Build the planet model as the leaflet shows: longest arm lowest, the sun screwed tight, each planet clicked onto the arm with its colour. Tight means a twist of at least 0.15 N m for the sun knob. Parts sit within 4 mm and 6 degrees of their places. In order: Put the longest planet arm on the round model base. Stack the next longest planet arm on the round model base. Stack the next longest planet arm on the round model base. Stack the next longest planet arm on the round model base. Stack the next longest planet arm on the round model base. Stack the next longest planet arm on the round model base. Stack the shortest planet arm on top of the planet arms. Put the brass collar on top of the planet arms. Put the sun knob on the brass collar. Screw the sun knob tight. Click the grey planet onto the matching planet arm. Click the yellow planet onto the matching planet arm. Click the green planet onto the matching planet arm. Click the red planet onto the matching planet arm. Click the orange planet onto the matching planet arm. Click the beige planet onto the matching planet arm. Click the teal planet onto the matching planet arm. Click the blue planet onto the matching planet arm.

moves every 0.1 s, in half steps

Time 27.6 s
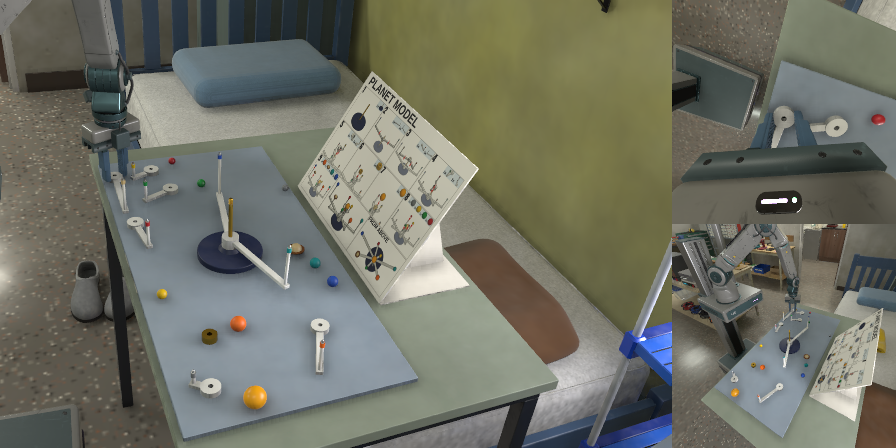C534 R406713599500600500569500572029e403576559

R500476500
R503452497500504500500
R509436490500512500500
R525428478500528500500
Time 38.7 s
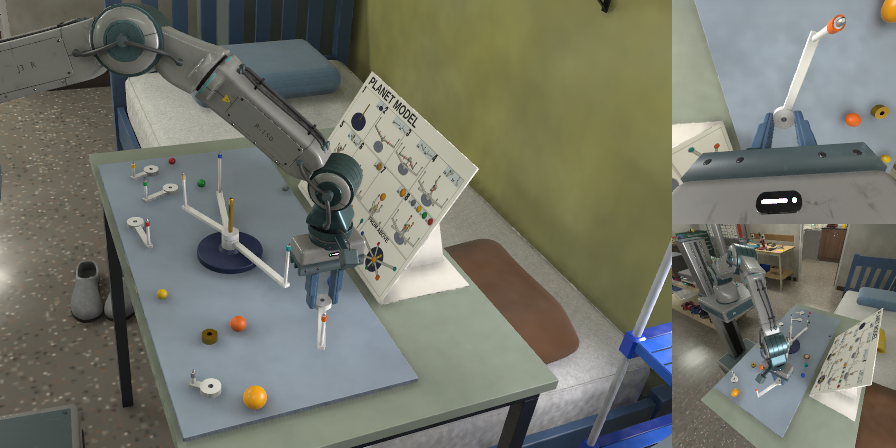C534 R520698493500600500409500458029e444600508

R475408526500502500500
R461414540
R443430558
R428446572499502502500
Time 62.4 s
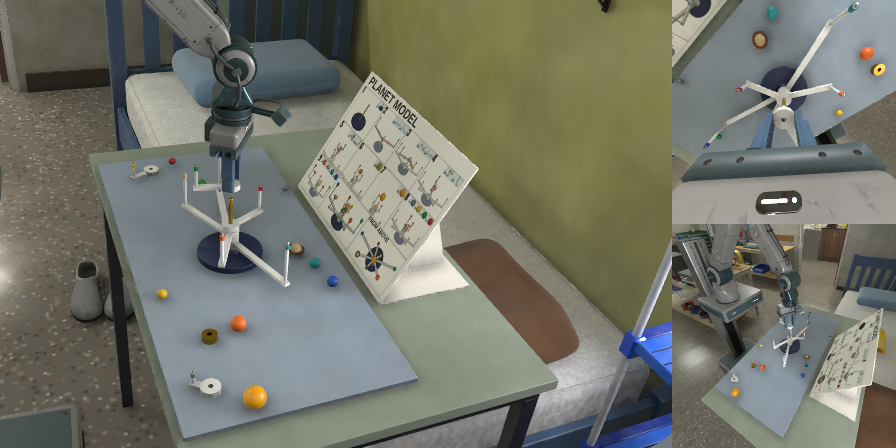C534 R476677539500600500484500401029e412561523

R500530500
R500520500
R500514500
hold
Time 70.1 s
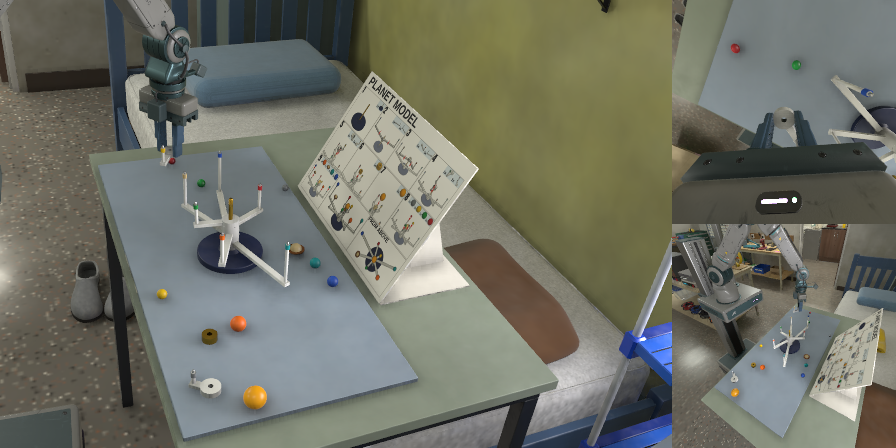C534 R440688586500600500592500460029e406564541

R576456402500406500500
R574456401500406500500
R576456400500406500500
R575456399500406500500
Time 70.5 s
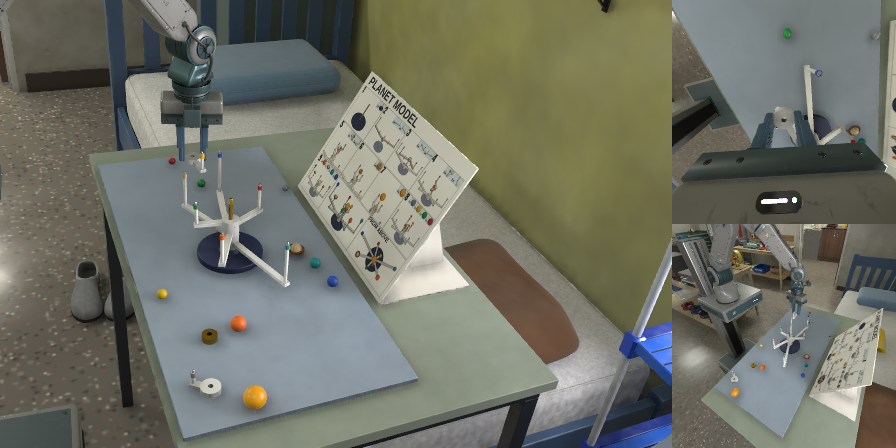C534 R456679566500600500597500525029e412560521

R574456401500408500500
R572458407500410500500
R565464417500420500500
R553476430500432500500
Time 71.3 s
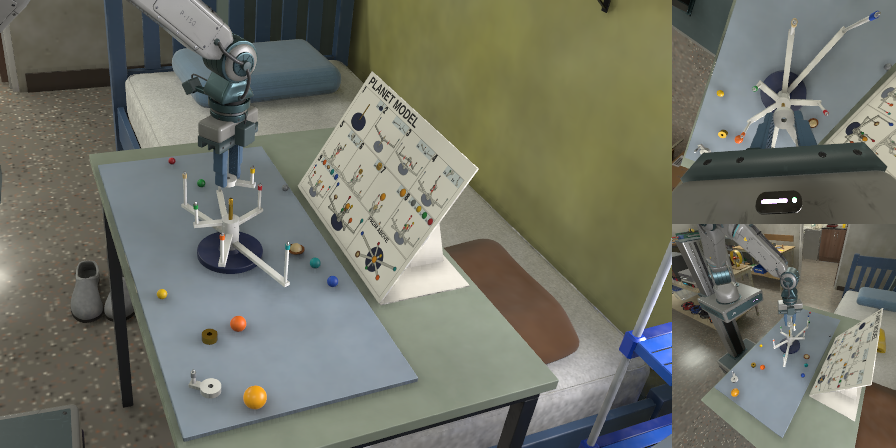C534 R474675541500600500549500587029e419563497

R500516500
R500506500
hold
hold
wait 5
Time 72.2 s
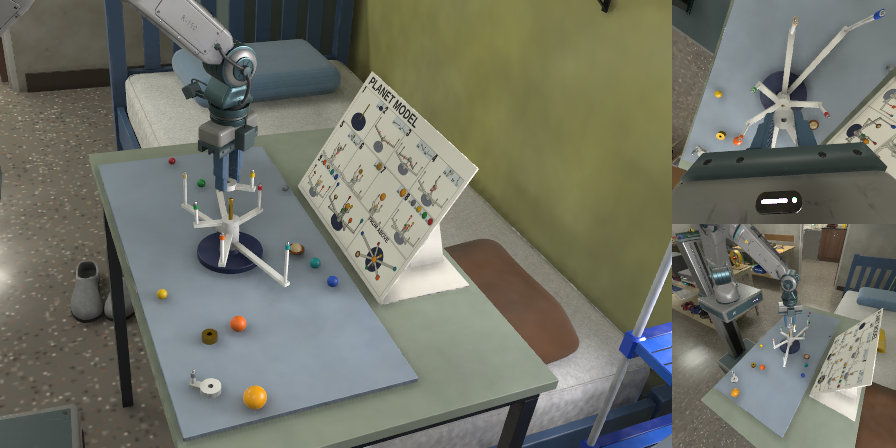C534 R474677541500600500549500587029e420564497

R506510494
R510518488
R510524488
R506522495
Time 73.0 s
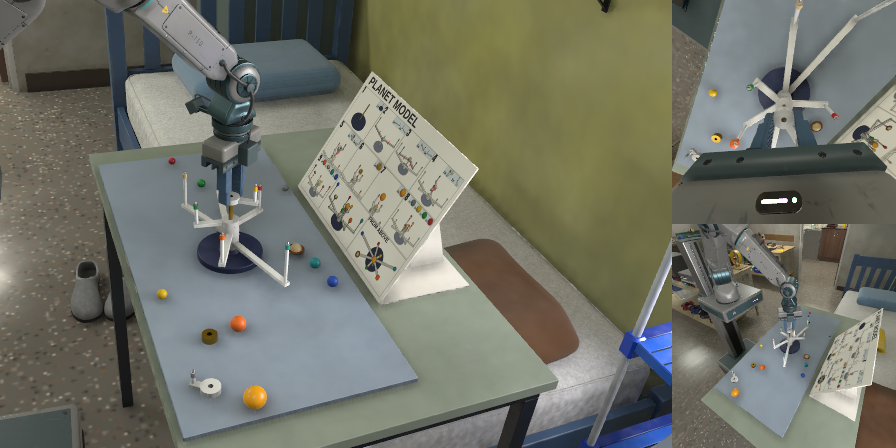C534 R476683539500600500549500587029e424567497

hold
hold
R500510500
R500524500
R500540500
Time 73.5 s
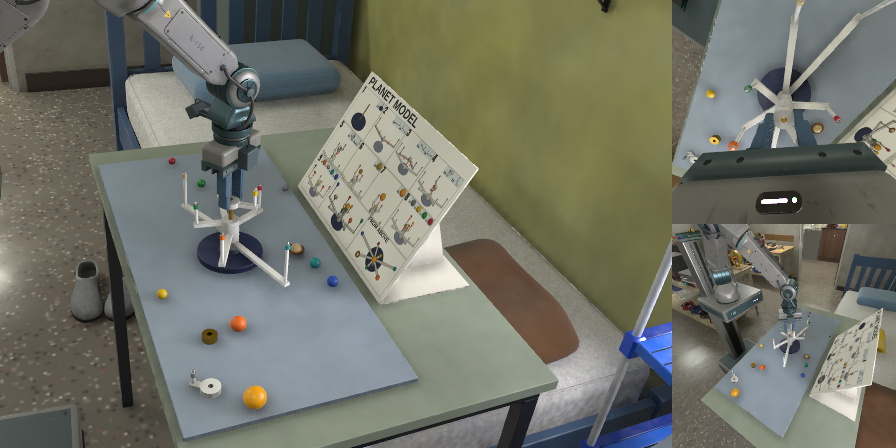C534 R476686539500600500549500587029e425569497

R500546500
R500538500
R500524500
R500510500
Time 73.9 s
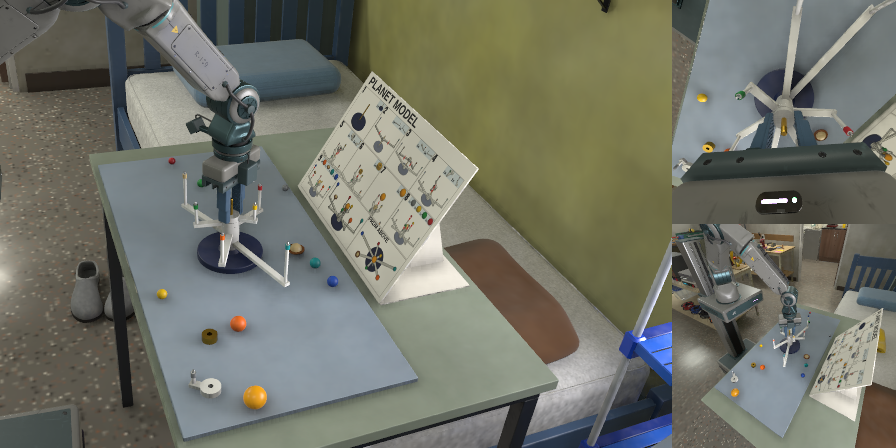C534 R476693539500600500549500587029e428572498

hold
hold
R500500500500498500515
R500500500500498500513
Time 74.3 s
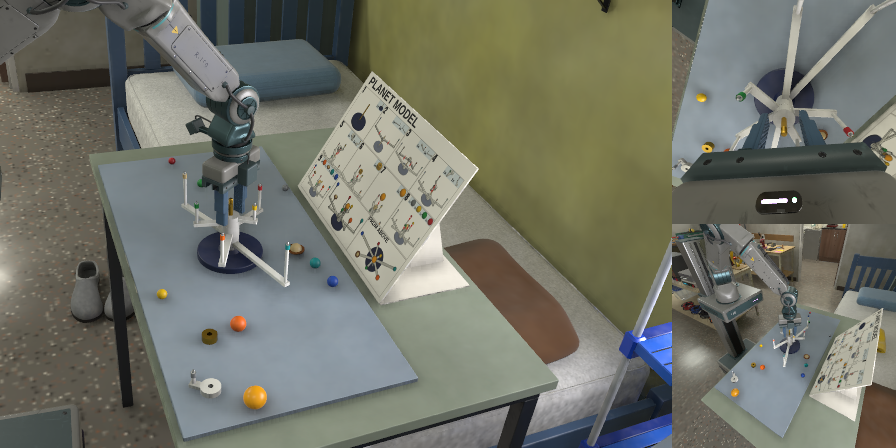C534 R476693539500600500548500587044e428572498

R500500500500500500500
hold
R500500500
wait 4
R500490500
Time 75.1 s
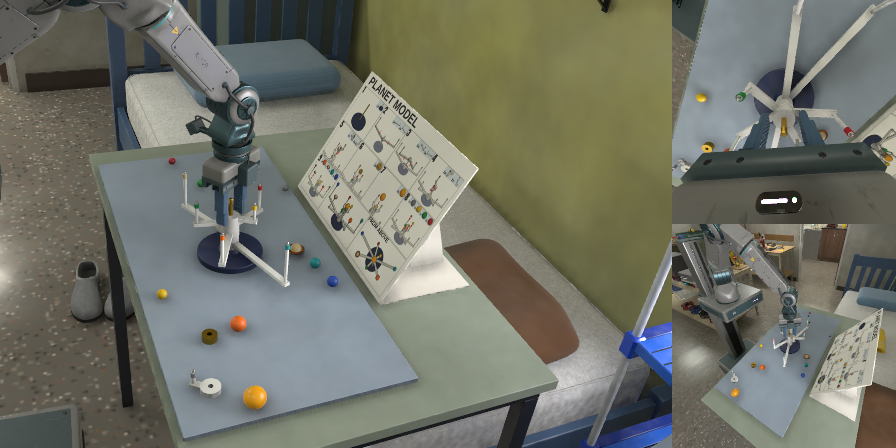C534 R476693539500600500549500587042e428573498

R500476500
R499452496500502500500
R499436489500508500508
R502434473500524500500
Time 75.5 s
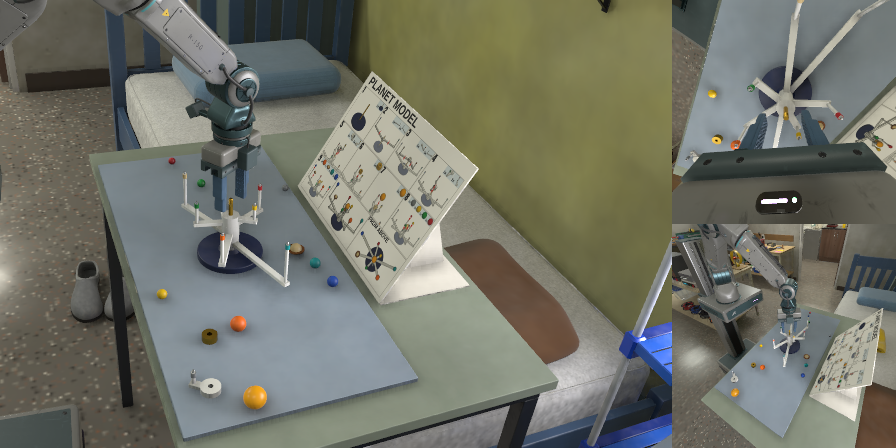C534 R476683538500600500552500585050e424568497

R503450457500542500500
R504480432499564502500
R503506415499582502500
R506522399500594500500
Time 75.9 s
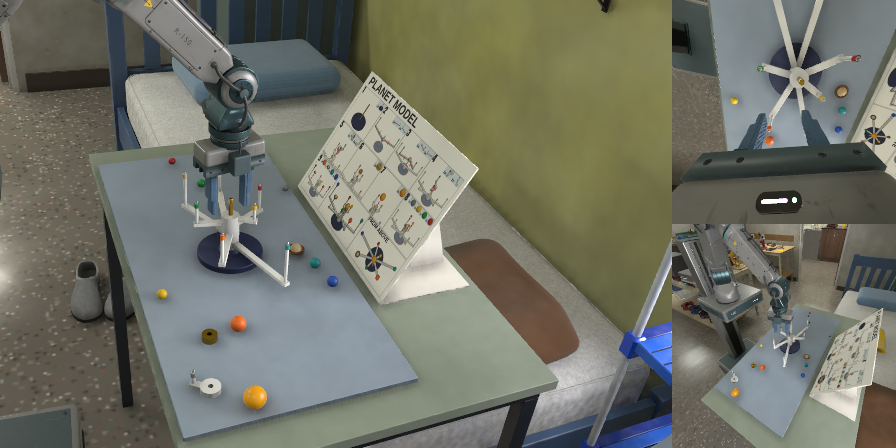C534 R477679523500600500586500551050e418563493

R507530395500600500500
R505534393500602500500
R505534393498602499500
R505534393498602501500
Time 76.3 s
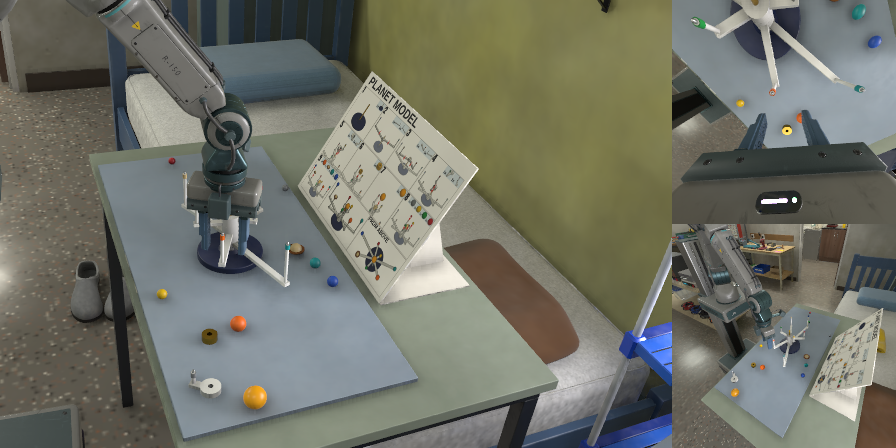C534 R478686501500600500598500481050e418563490

R505534395499602502500
R505536393500602500500
R506534391498602499500
R503534392498602499500
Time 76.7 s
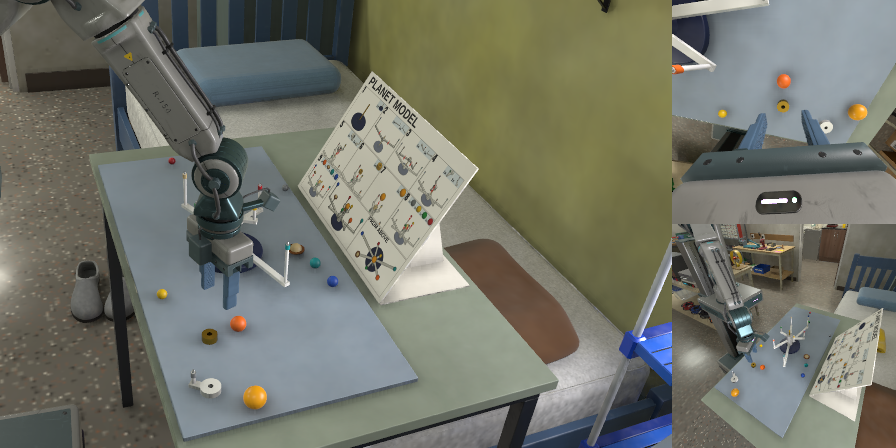C534 R479693479500600500560501420050e422567485

R505532395498600499500
R506532397498598499500
R505532401500594500500
R504532418500578500500
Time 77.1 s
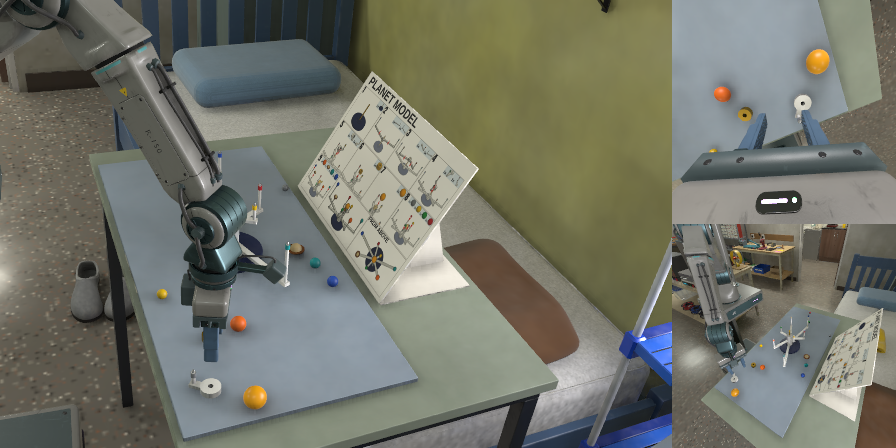C534 R480700459500600501496501400050e426574480

R502530438500558500500
R502526467498532499500
R500522485498514499500
R501514496
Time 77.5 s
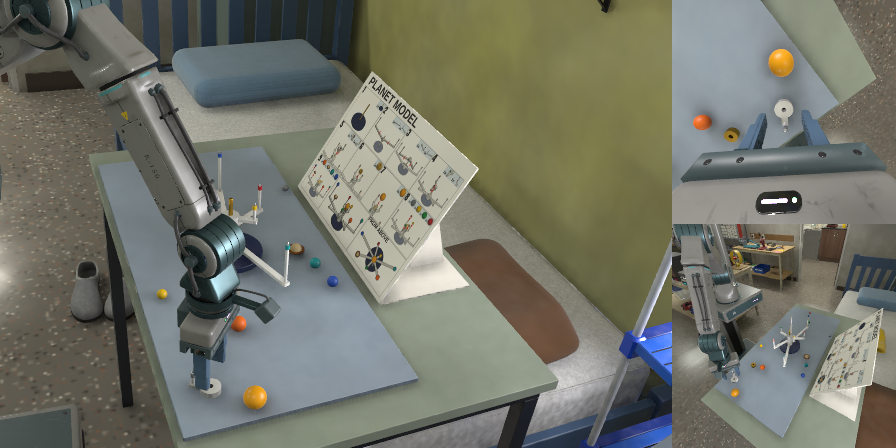C534 R480705452500600500475500403050e430579477

hold
R500502500500500500500
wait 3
R499506502
R499514502
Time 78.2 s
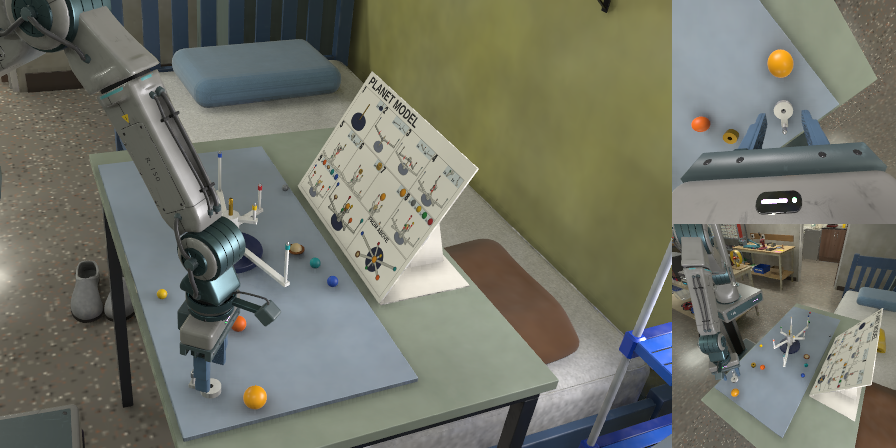C534 R480706452500600500475500403050e430580477

R499526502
R500534500500502500500
R500530500
R500520500
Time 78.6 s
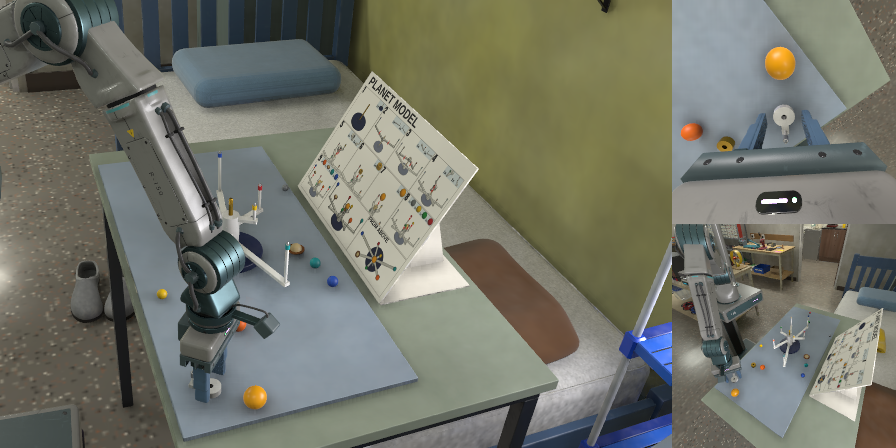C534 R480712452499600500474500403050e433583476

R500508500
R498504499
hold
hold
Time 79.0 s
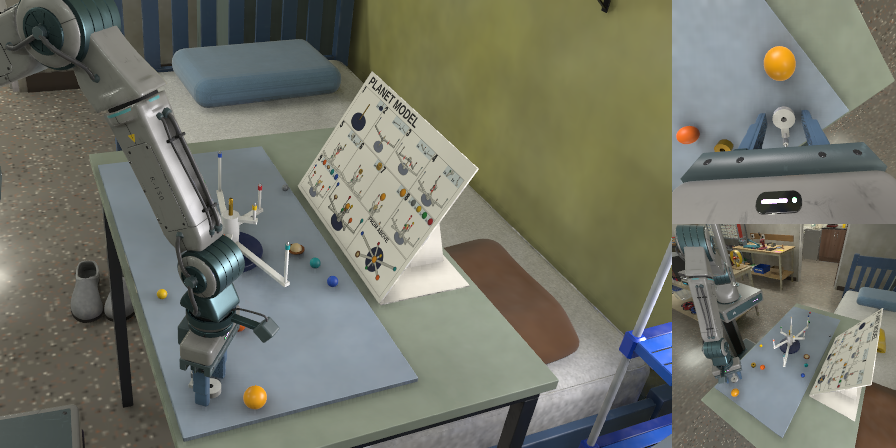C534 R480713452500600500474500403050e433584476

R500500500500500500460
R500500500500500500460
R500500500500500500462
hold
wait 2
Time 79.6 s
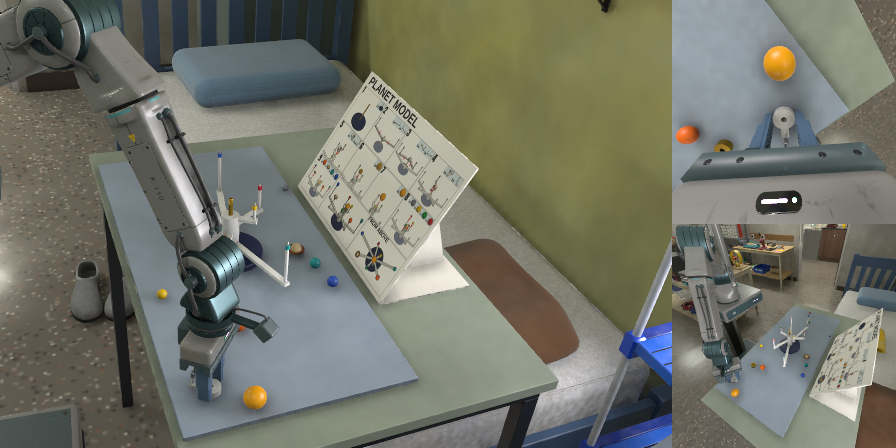C534 R480714452500600500474500403031e433584476

R500490500
R499476502
R501454511
R501440525
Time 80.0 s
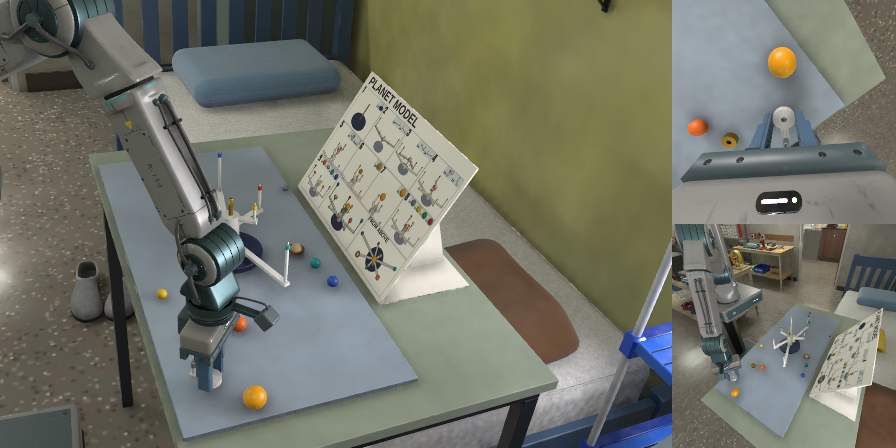C534 R480707453500600500474500403031e431581477

R500438554
R500446584
R499450606
R498452616500496500500
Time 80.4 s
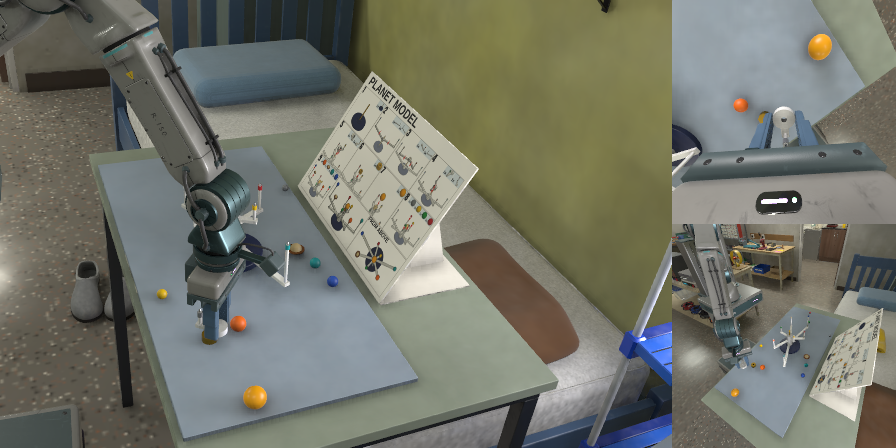C534 R480696471500600500475500403031e426572488

R499450621500488500500
R499452621500478500500
R499452621500462500500
R499452621502448501500
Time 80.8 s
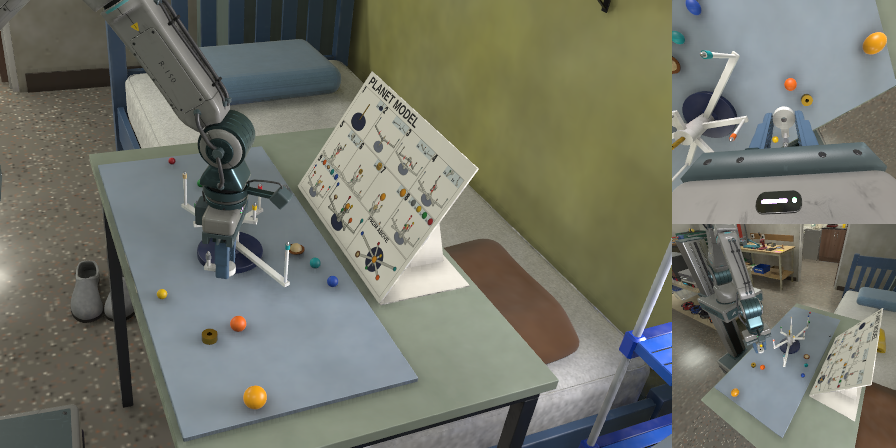C534 R480686496500600500495500400031e420564501

R501450621502434501500
R501450621499424502500
R499452621500416500500
R500454617502416501500
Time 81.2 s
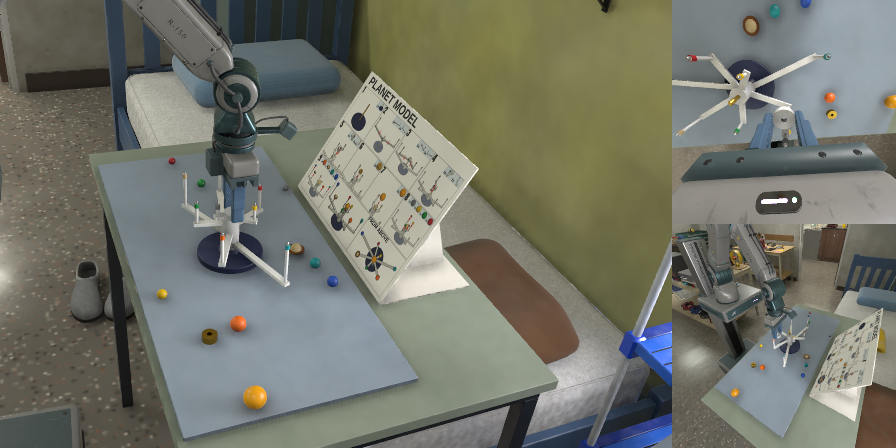C534 R480676521500600500548500412031e415560508

R499462600502426501500
R500476584500440500500
R500502561500456500500
R500522542500470500500
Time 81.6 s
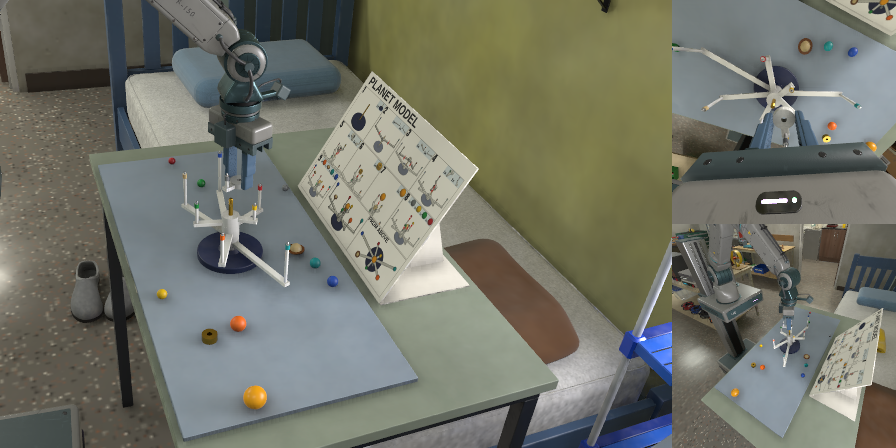C534 R480673537500600500578500437031e414560512

R501532519500484500500
R500526506
R500516500
R500508500
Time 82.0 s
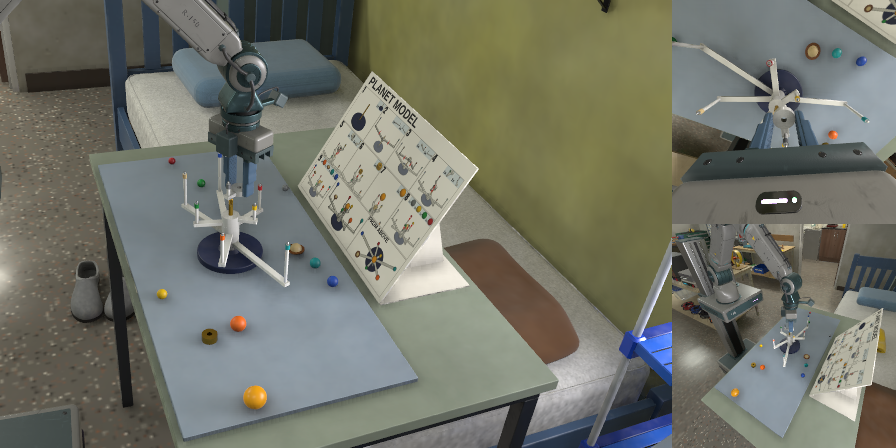C534 R480678538500600500581500441031e417562514

R500502500
hold
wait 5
R493502502
R487506502
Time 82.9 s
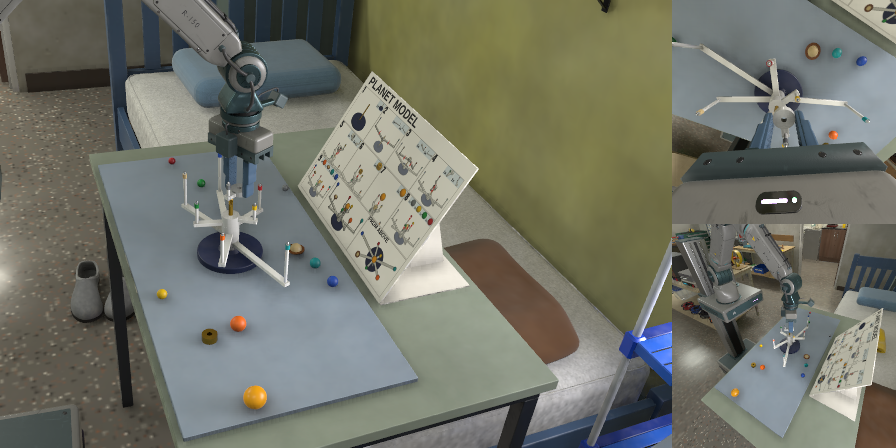C534 R479678538500600500581500441031e417562514

R482512505
R482514505
R487516502
R496514501
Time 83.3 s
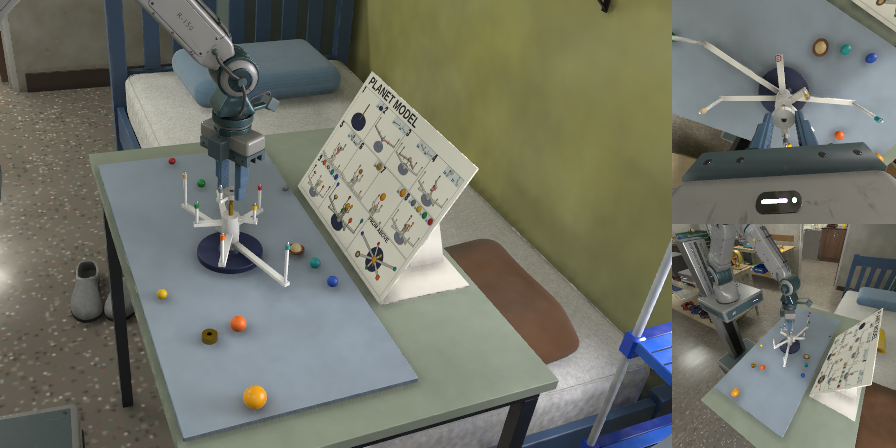C534 R476681539500600500581500441031e416562514

R500514500
R500510500
R500506500
hold
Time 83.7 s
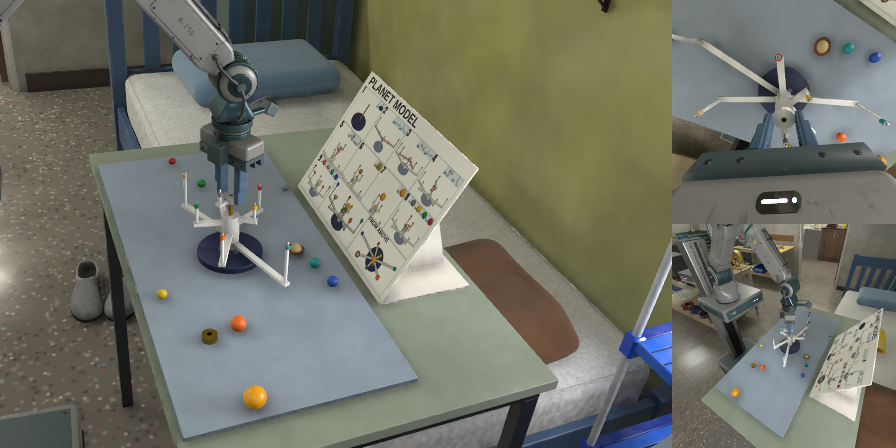C534 R476683539500600500581500441031e417563515

hold
hold
R500508500
R500518500
R500530500
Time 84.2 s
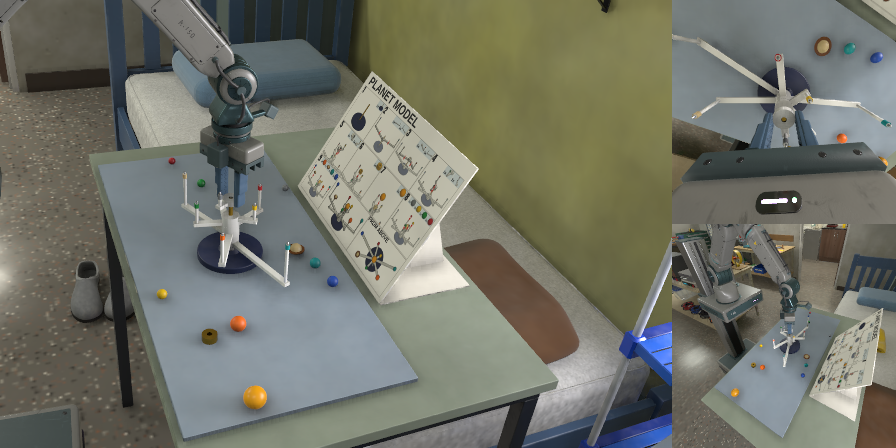C534 R476684539500600500581500441031e418564515

R500534500
R500528500
R500518500
R500508500
